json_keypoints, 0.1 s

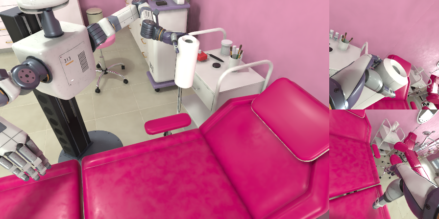R 419 -489 421, 0 0 -100, 100 0 0, 96, tips 15 -12 123, 21 106 124, 4 106 125, -13 107 122, -28 104 102. L 575 242 409, 76 -59 -27, -61 -79 0, 85, tips 15 9 124, 21 -91 125, 4 -91 125, -12 -91 122, -27 -86 109. Base. Camera 851 -636 868, -30 67 -68, 91 41 0
{"right": {"points": [419.2, -489.4, 540.9, 361.0, -489.4, 421.0, 477.0, -489.6, 420.8], "thumb": [14.9, -12.0, 123.1], "index": [21.1, 105.6, 124.2], "middle": [3.9, 106.2, 125.3], "ring": [-12.5, 106.7, 121.6], "little": [-28.1, 104.4, 102.2]}, "left": {"points": [484.1, 312.8, 441.2, 543.4, 200.6, 408.9, 607.6, 283.3, 409.1], "thumb": [14.8, 8.8, 123.9], "index": [20.7, -90.6, 125.1], "middle": [3.8, -91.0, 125.3], "ring": [-12.5, -91.3, 121.9], "little": [-27.3, -86.2, 108.8]}, "base": [0.0, 0.0, 0.000]}

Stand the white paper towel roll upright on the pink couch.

{"right": {"points": [418.6, -489.0, 541.6, 360.6, -489.0, 421.6, 476.6, -489.0, 421.6]}, "left": {"points": [502.0, 274.0, 421.4, 551.2, 159.8, 390.2, 615.4, 223.1, 390.1], "thumb": [15.6, -7.5, 127.0], "index": [20.6, -81.7, 125.4], "middle": [4.5, -85.2, 124.4], "ring": [-12.4, -89.4, 122.0], "little": [-27.3, -86.1, 108.8]}, "base": [-0.1, -0.1, 0.000]}
